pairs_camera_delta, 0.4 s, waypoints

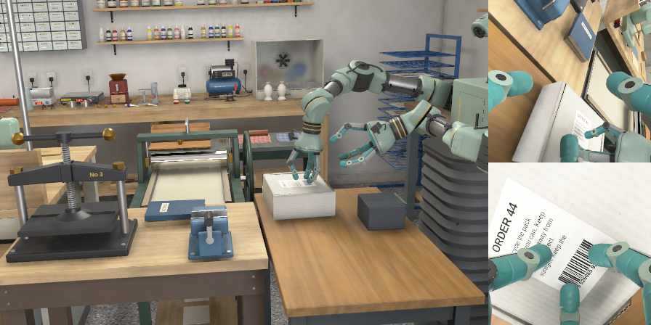R 197 46 1749, -12 96 26, 99 9 14, 36, tips 0 -26 146, 22 13 147, -23 13 147. L 272 -27 1489, -88 40 24, -45 -88 -18, 70, tips 0 43 147, 37 -21 147, -37 -22 147. Base. Camera 622, -3 -96 -27

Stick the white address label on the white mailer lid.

R: position x=+4 y=+6 z=+2 rotation rx=+0.0 ry=+0.1 rz=-0.2 grip=-1 thumb thumb_x=+0 thumb_y=+0 thumb_z=+0 index index_x=+0 index_y=+0 index_z=+0 middle middle_x=+0 middle_y=+0 middle_z=+0 | L: position x=+0 y=+0 z=+0 thumb thumb_x=+0 thumb_y=+0 thumb_z=+0 index index_x=+0 index_y=+0 index_z=+0 middle middle_x=+0 middle_y=+0 middle_z=+0 | base forward=+0 left=+0 turn_left=+0.0
